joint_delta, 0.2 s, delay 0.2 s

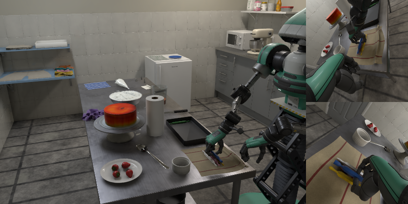R joints 45 2 -61 67 6 -69 60, 550 58 856, 0 0 -100, 100 -2 0, 4, tips 18 32 107, 19 58 107, 7 45 64, -10 42 57, -22 42 52. L joints 17 46 -14 101 70 -71 -37, 468 256 938, 1 0 -100, -60 80 0, 30, tips 15 -24 124, 21 -69 125, 4 -69 125, -13 -70 122, -27 -72 109. Torso joints 355. Base. Camera 1200 1125 1594, -28 -90 -34, -95 30 -1

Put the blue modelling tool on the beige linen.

R498496497497490495509496t500502499i499498500m500500501r500499500l500500500 L500500500500500500500499t500500500i500500500m500499500r500499500l500500500 B500500500
